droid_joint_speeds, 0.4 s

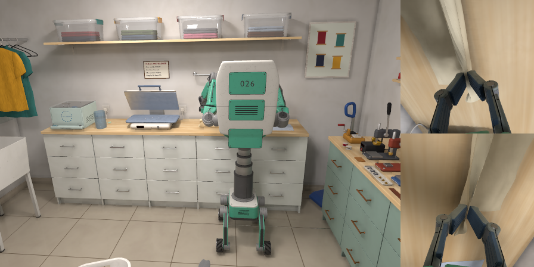R joints 123 2 62 90 113 65 -12, 503 23 87, 21 0 -98, 98 -1 21, 4. L joints 150 -8 -20 110 35 -36 51, 504 372 88, 20 0 -98, -98 0 -20, 3. Torso joints 230. Base. Camera -2179 122 827, 94 10 -31, 10 -99 -2

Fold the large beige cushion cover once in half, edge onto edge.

[-0.15, 0.01, -0.01, 0.25, 0.07, -0.09, 0.16, 1.00, -0.13, 0.01, 0.01, 0.25, -0.04, 0.06, -0.03, 1.00, 0.000, 0.000, 0.000, 0.000]
